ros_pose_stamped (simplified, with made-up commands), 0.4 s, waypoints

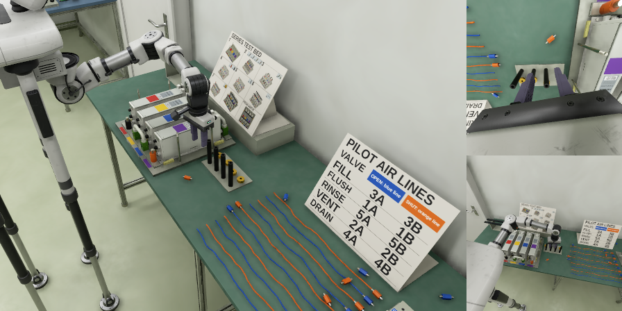R 571 -409 186, -1 0 -100, -21 98 0, 40. Base. Camera 53 -1466 1082, 41 65 -64, 85 -53 1
pose: {position: {x: 0.5714, y: -0.4090, z: 0.1860}, orientation: {x: 0.106, y: -0.994, z: 0.000, w: 0.003}}
gripper: {position: 0.0404}
base: {forward: 0.0000, left: 0.0000, turn_left: 0.000}

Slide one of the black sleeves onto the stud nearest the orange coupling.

pose: {position: {x: 0.6378, y: -0.5007, z: 0.1683}, orientation: {x: 0.136, y: -0.991, z: 0.005, w: -0.002}}
base: {forward: 0.0001, left: -0.0001, turn_left: 0.000}
